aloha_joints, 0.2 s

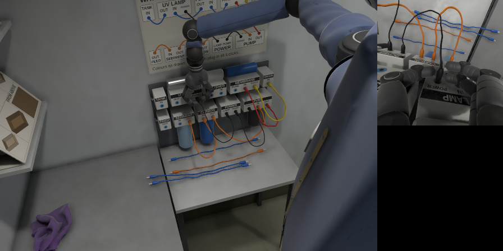R joints 88 71 -102 91 -76 -3 62, 697 -659 1060, 2 -2 -100, 67 75 0, 19, tips 0 -21 159, 15 20 160, -15 20 160. Torso joints 934. Base. Camera 152 473 1883, 38 -70 -61, -91 -41 -9
[1.537, 1.242, -1.774, 1.588, -1.323, -0.050, 1.076, 0.12, 0.000, -0.021, 0.159, 0.015, 0.020, 0.160, -0.015, 0.020, 0.160, 0.934, 0.000, 0.000, 0.000]

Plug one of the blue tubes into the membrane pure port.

[1.551, 1.252, -1.762, 1.614, -1.349, -0.050, 1.090, 0.12, 0.000, -0.021, 0.159, 0.015, 0.020, 0.160, -0.015, 0.020, 0.160, 0.934, 0.000, 0.000, 0.000]
